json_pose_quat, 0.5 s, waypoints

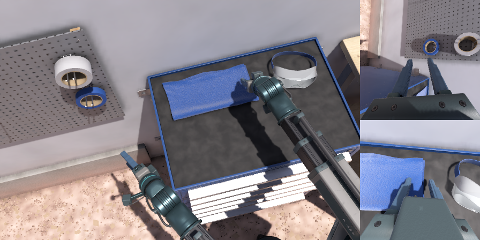R 607 -543 49, 43 -45 -78, -72 -69 1, 42. L 795 -50 121, 84 -25 -48, 43 -23 87, 36. Camera 404 118 1250, 26 -30 -92, -85 -53 -7
{"right": {"position": [0.607, -0.543, 0.049], "rotation": [0.131, 0.870, -0.368, 0.302], "gripper": 0.042}, "left": {"position": [0.795, -0.050, 0.121], "rotation": [0.394, 0.713, 0.481, 0.325], "gripper": 0.036}}

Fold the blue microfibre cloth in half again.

{"right": {"position": [0.611, -0.544, 0.021], "rotation": [0.086, 0.900, -0.371, 0.210]}}
